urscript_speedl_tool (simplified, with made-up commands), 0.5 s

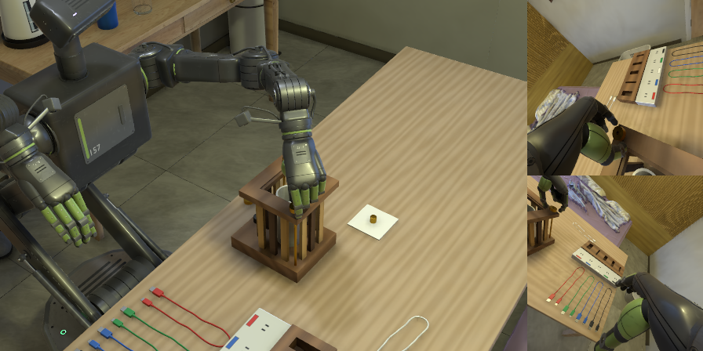R -377 822 879, 0 100 0, 80 0 -60, 96, tips 15 -12 123, 21 106 124, 4 106 125, -13 107 122, -28 104 102. L 39 914 1007, 0 100 1, -18 -1 98, 20, tips 15 -22 124, 15 -71 125, 6 -43 74, -10 -40 66, -22 -39 59. Base. Camera 1128, -2 64 77, 100 3 0

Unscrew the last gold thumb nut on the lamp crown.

right: speedl(in_tool([-0.002, 0.000, 0.000, 0.00, 0.00, 0.00]), a=5)
right: rq_move(0)
right: set_thumb([0.000, 0.000, 0.000])
right: set_index([0.000, 0.000, 0.000])
right: set_middle([0.000, 0.000, 0.000])
right: set_ring([0.000, 0.000, 0.000])
right: set_little([0.000, 0.000, 0.000])
left: speedl(in_tool([0.000, 0.000, -0.002, 0.01, -0.01, 1.00]), a=5)
left: rq_move(201)
left: set_thumb([0.000, 0.000, 0.000])
left: set_index([0.000, 0.000, 0.000])
left: set_middle([0.000, 0.000, 0.000])
left: set_ring([0.000, 0.000, 0.000])
left: set_little([0.000, 0.000, 0.000])
set_base([0.000, 0.000, 0.000])
